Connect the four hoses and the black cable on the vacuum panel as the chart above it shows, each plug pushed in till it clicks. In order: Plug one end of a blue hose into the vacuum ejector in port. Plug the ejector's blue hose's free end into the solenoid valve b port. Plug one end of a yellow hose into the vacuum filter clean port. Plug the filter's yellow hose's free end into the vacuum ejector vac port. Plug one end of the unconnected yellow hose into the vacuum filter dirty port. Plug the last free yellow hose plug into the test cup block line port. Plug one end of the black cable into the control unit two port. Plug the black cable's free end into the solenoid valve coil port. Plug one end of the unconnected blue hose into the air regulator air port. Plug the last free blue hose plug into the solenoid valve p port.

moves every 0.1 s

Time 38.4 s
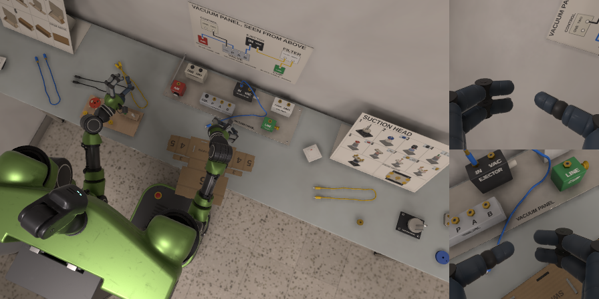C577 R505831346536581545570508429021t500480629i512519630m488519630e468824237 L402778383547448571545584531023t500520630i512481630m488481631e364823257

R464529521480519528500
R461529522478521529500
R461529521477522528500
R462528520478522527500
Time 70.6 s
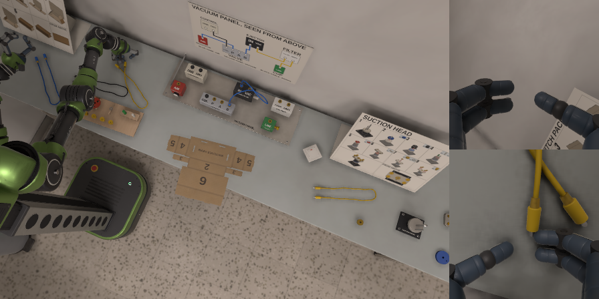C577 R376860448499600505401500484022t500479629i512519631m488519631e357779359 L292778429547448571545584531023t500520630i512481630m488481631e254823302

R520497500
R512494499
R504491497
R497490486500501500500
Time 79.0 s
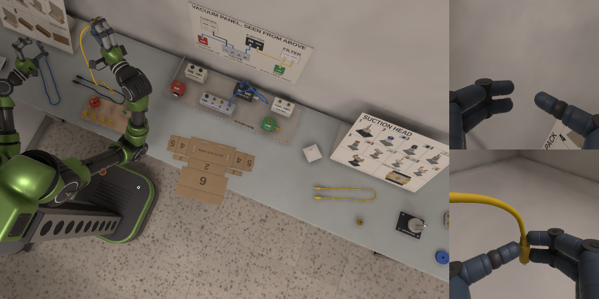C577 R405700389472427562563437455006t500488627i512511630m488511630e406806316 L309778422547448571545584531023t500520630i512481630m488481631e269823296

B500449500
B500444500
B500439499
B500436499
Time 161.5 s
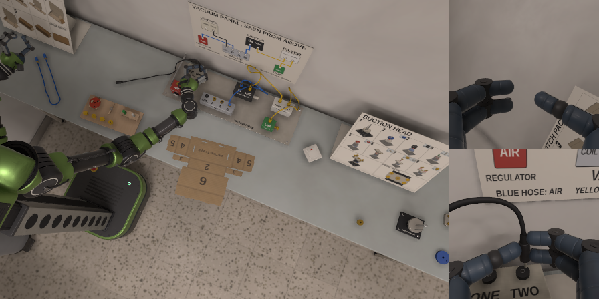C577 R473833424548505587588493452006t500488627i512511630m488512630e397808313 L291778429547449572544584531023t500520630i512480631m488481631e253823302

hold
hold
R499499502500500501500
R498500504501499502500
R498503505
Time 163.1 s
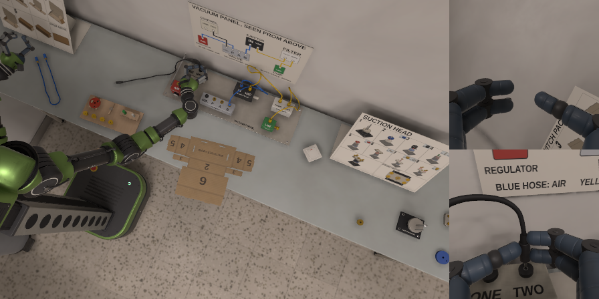C577 R473835425548506588588496453006t500488627i512511630m488512630e398807314 L291778429547449572544584531023t500520630i512480631m488481631e253823302

R499504500
R499504499
hold
hold
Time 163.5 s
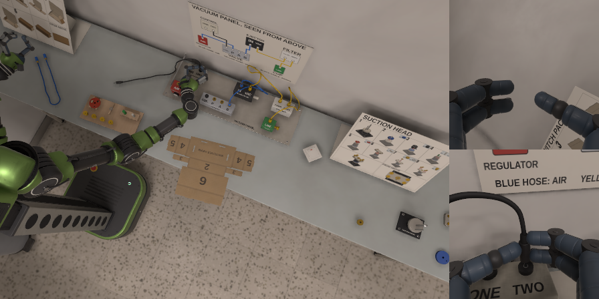C577 R473836425548506588588496453006t500489627i512511630m488512630e398806315 L291778429547449572544584531023t500520630i512480631m488481631e253823302

hold
R499504499t500510495i500492496m500491496
R499507499t500515490i500488493m500487493
R498511499t500516488i500486492m500485492
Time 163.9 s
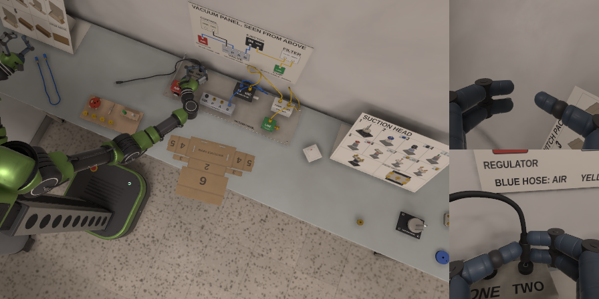C577 R473837425548505588588496453005t500489627i512511630m488512630e399806315 L291778429547449572544584531023t500520630i512480631m488481631e253823303

R498513498t500516488
R498514498
R498516498
R498516498t500515490m500485491
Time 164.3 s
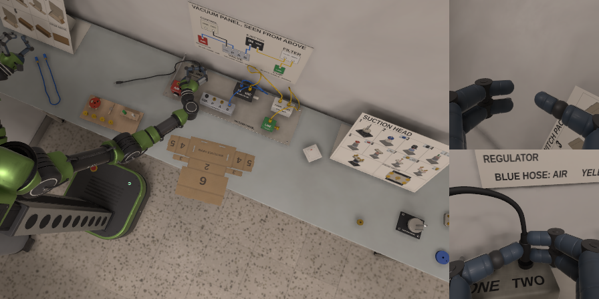C577 R472839425548505588588496453004t500490626i512511629m488512630e400805316 L291778429547449572545584531023t500520630i512480631m488481631e253823303

hold
hold
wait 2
R499509499
R499507499
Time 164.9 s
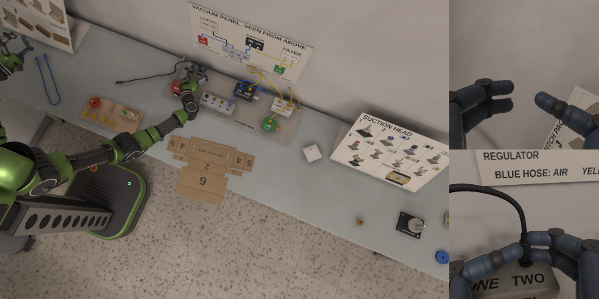C577 R472839425548505588588495453004t500491626i512511629m488512630e400805316 L291778428547449572545584531023t500520630i512480631m488481631e253823303

R499504499
R499502499
R499501499t500509494i500491495m500490494
Rt500498500i500500499m500499498
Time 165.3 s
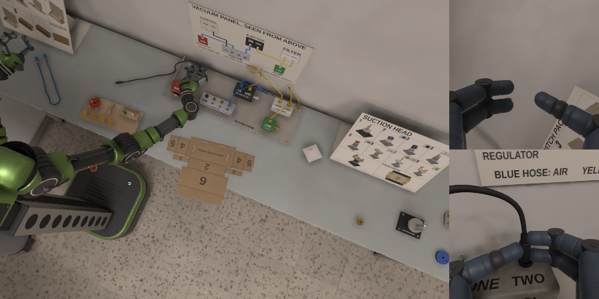C577 R472839425548506588588496453004t500490626i512511630m488512630e399806316 L291778429547449572544584531023t500520630i512480631m488481631e253823303

R499502499500500500500t500491504i500507501m500506500
Rt500490504i500508501m500507500
Rt500490503i500508501m500507500
Rt500496501i500504500m500505500
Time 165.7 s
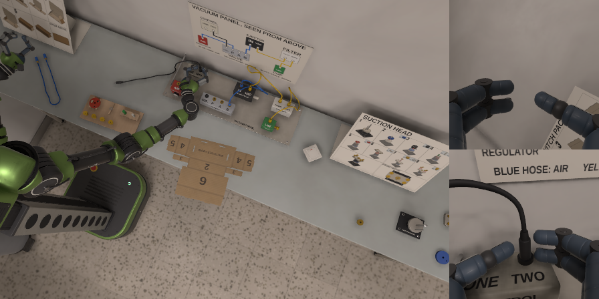C577 R472840425548506588588496453023t500479630i512519631m488519630e399806315 L291778429547449572544584531023t500520630i512480631m488481631e253823303

Ri500501500
R498497498t500501500i500499500m500502501
R496495492m500500501
R492491486m500498500
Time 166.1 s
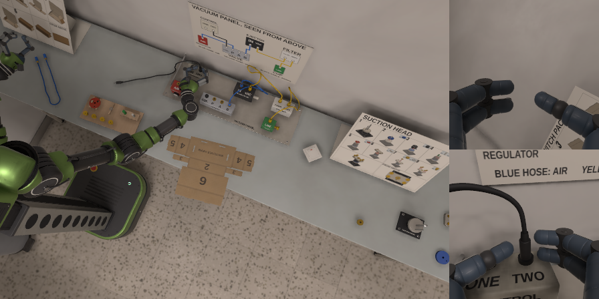C577 R472839424548506588588496453023t500480630i512519630m488521631e399806315 L291778429547449572544584531023t500520630i512480631m488481631e253823302

R487485477
R483477470
R478472460
R474471453
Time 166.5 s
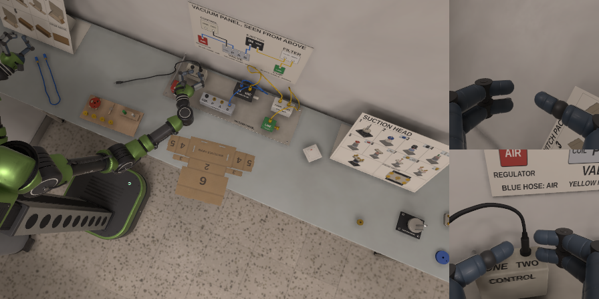C577 R467833414548506588588496453022t500480630i512519630m488520631e390814306 L291778429547449572544584531023t500520630i512480631m488481631e253823302

R473475451
R475481455
R482488469
hold
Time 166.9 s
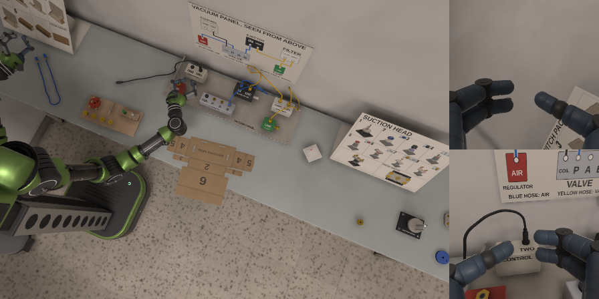C577 R460827402548506588588496453022t500480630i512519630m488520631e379820295 L291778429547449572544584531023t500520630i512480631m488481631e253823303

hold
hold
hold
hold
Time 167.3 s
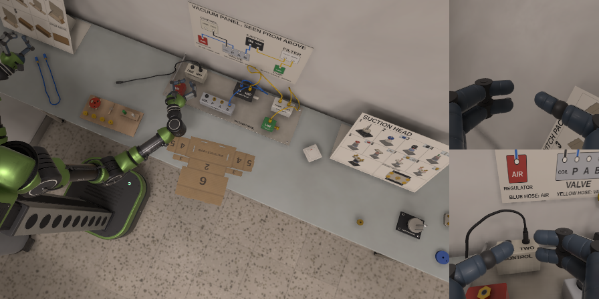C577 R459827401548506588588496453022t500480630i512519630m488520631e378821294 L291778429547449572544584531023t500520630i512480631m488481631e253823303

R490501501497500504500t500499500i500501500
R480504503493501509500
R468507507488501515500
R459509509484502519500
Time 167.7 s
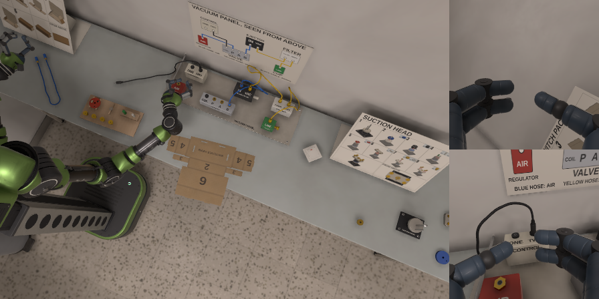C577 R453829402547518587588501452024t500479630i512520631m488520631e375821293 L291778429547449572544584531023t500520630i512480631m488481631e253823303

R452511510482503522500
R450511510481504523500
R449511509481506524500
R449510509481506523500
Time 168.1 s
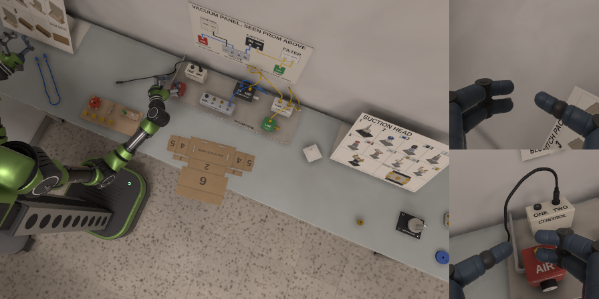C577 R438833406543546578584512447024t500479630i512520631m488520631e369823292 L291778429547449572544584531023t500520630i512480631m488481631e253823303

R447511509481507523500
R446511509481508523500
R445511508481510523500
R444510508481511523500
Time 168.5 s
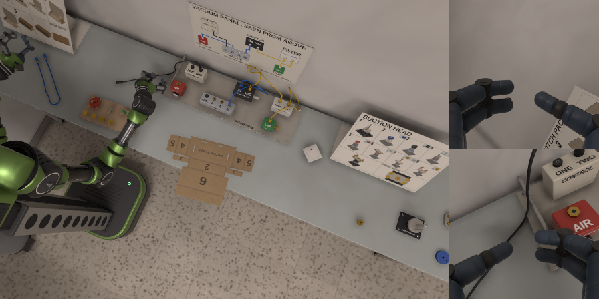C577 R421838409535570562575520436024t500479630i512520631m488520631e367823294 L291778429547449572544584531023t500520630i512480631m488481631e253823303

R443510508480513523500
R442510508480514523500
R440510507480515522500
R439510507480517522500
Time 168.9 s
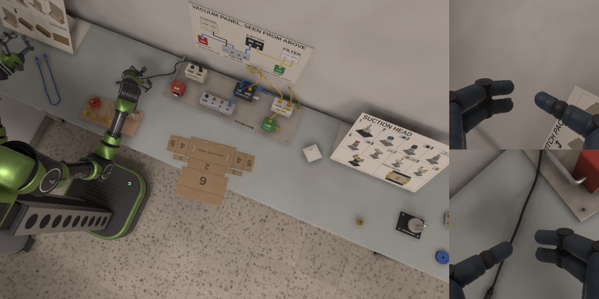C577 R402842411523589540559520422024t500479630i512520631m488520631e366822299 L291778429547449572544584531023t500520630i512480631m488481631e253823303

R437511506479518521500
R435511507479520521500
R433511506478522521500
R433510506479523520500
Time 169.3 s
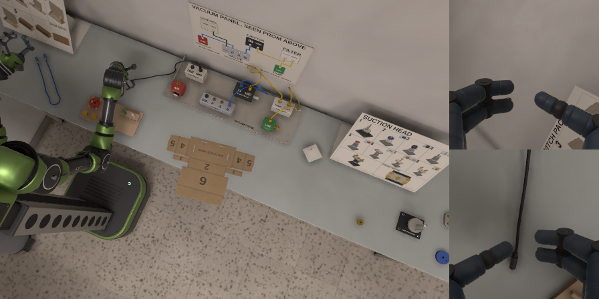C577 R382846413507599515536511407024t500479630i512520631m488520631e364820307 L291778429547449572544584531023t500520630i512480631m488481631e253823303

R443508505482520516500
R456506503487516512500
R473503501492510507500
hold
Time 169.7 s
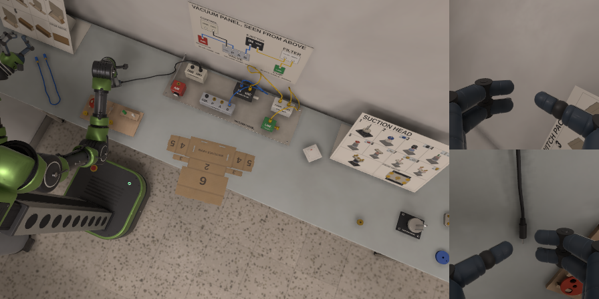C577 R368848414496600500519501402024t500479630i512520631m488520631e361818314 L291778429547449572545584531023t500520630i512480631m488481631e253823303

R495500499
hold
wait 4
R501500499
hold
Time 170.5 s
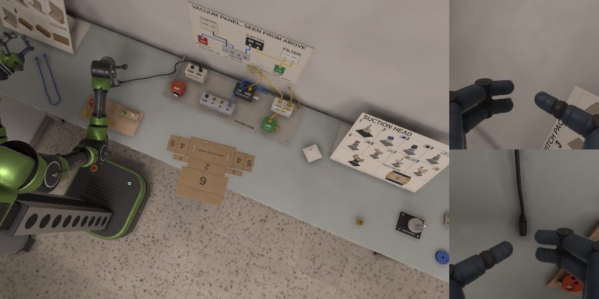C577 R367848414495600499518500402024t500479630i512520631m488520631e361817315 L291778429547449572544584531023t500520630i512480631m488481631e253823303

hold
hold
R501508499
R501516500500499501500
R502523500
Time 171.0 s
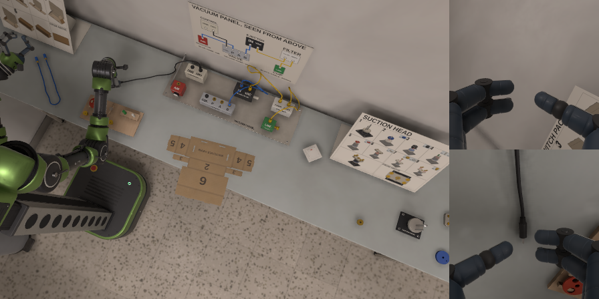C577 R368850414495600499519500402024t500479630i512520631m488520631e361817314 L291778429547449572544584531023t500520630i512480631m488481631e253823303

R502525500
R502524500500499500500
R501522499t500504500i500496500m500496500
R500519498t500505500i500495500m500495500
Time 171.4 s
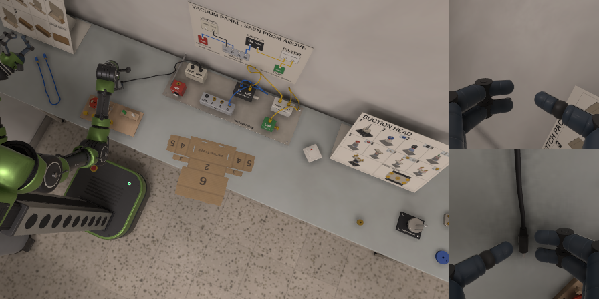C577 R368858414494600499520500402022t500480630i512519630m488519631e361818313 L291778429547449572544584531023t500520630i512480631m488481631e253823303

R500516498500500500500t500505500i500495500m500495500
R500510498t500505500i500495500m500495500
Rt500505500i500495500m500495500
Ri500495500m500495500
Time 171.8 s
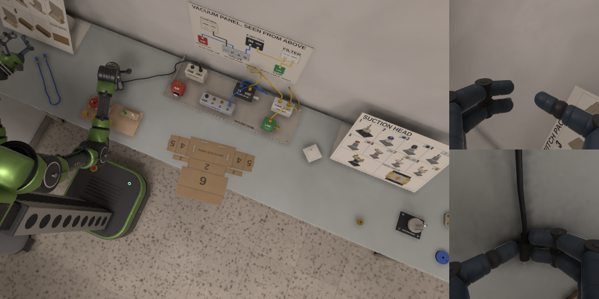C577 R368861414495600500520501402009t500486628i512513630m488513631e361818313 L291778429547449572545584531023t500520630i512480631m488481631e253823303

Rt500499501i500500501m500499500
Rt500502499i500498499m500497498
Rt500506496i500496497m500495496
Rt500509495i500494497m500493496
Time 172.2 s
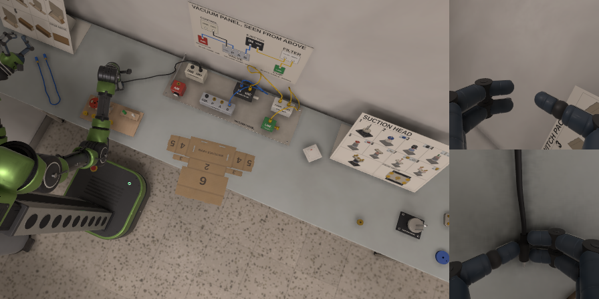C577 R368861414495600500520501402007t500487627i512512629m488511630e361818313 L291778429547449572545584531023t500520630i512480631m488481631e253823303

Rt500508496
R500502498t500507497
R500496498
R502488497500500500500
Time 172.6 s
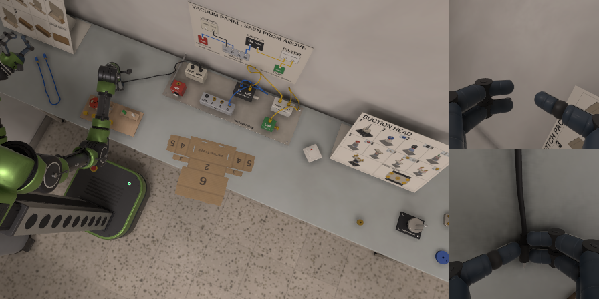C577 R368861414495600499520500402006t500488627i512511629m488511630e361818313 L291778429547449572545584531023t500520630i512480631m488481631e253823303

R510477496504499498500
R520467495509498495500
R532456492514497492500
R542448490518496489500
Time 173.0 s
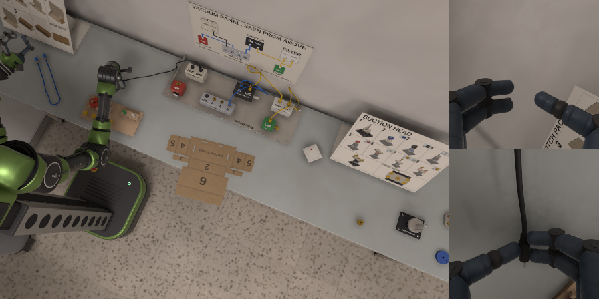C577 R373853413499600506522506403006t500488627i512511630m488511630e362819310 L291778429547449572545584531023t500520630i512480631m488481631e253823303

R549442488521496487500
R552440488522497486500
R555441488521498485500
R557444488520499484500
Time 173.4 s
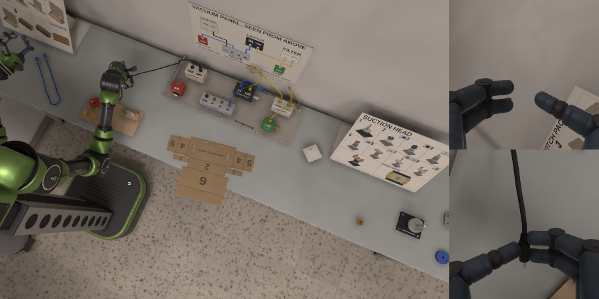C577 R389834410512595529527525407006t500488627i512511630m488511630e363821303 L291778429547449572544584531023t500520630i512480631m488481631e253823303

R562450490518499482500
R566457492516500482500
R571465495513501482500
R575472497511502482500
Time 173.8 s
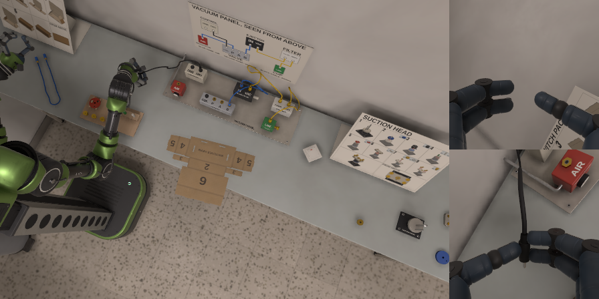C577 R410820408528584546534536413006t500488627i512512630m488511630e366822300 L291778429547449572544584531023t500520630i512480631m488481631e253823303

R577479499509502482500t500507497i500493497m500492496
R578483499507502481500
R579486499506503481500
R580488499505503481500
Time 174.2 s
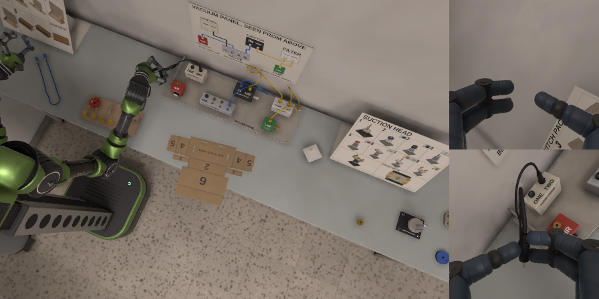C577 R435814408545573552539536415006t500488628i512511630m488511630e373820302 L291778429547449572544584531023t500520630i512480631m488481631e253823303

R580490498505503481500
R580493496505503480500
R579497492505504479500t500508495
R575501487504504476500
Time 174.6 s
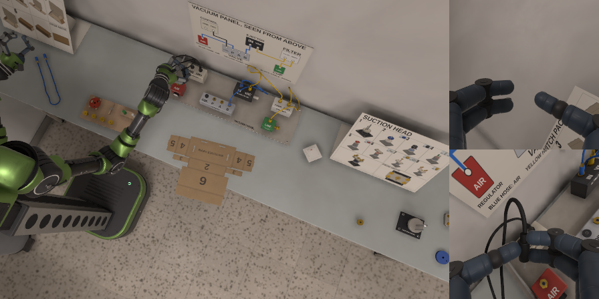C577 R461811408560559554544532416006t500488628i512511630m488511630e380817305 L291778429547449572544584531023t500520630i512480631m488481631e253823303

R559512477503503474500
R540522468502503473500
R518532462501502473500
R504538461500502473500
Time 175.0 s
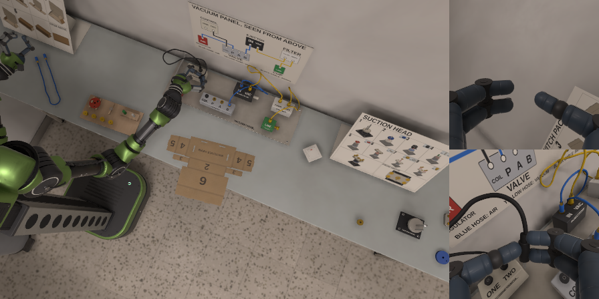C577 R477816400575538553549521415005t500488627i512511630m488511630e380819300 L291778429547449572544584531023t500520630i512480631m488481631e253823303

R499540468498503474500
R501540477496503475500
R506538488494504477500
R511536495493504478500
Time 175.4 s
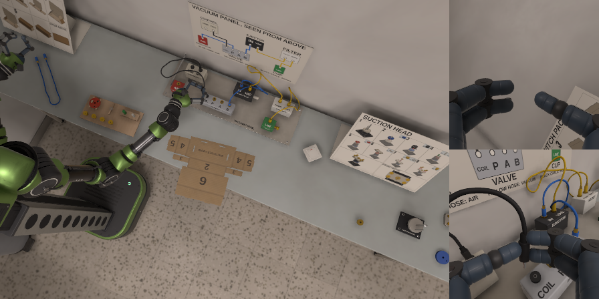C577 R478828391585518550550505414005t500489627i512511630m488511630e373822293 L291778429547449572544584531023t500520630i512480631m488481631e253823303

R511529500494504482500
R509521501495503486500
R505512500496502492500
hold
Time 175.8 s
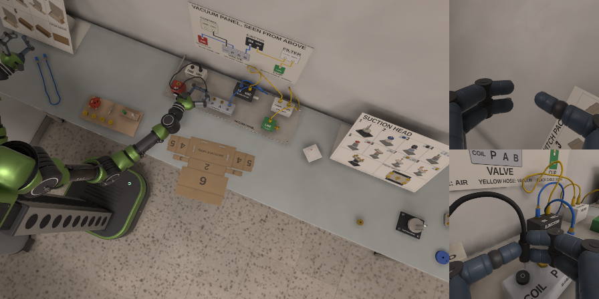C577 R481836392588506546547491412005t500489627i512511630m488511630e375821295 L291778429547449572544584531023t500520630i512480631m488481631e253823303

hold
hold
hold
hold
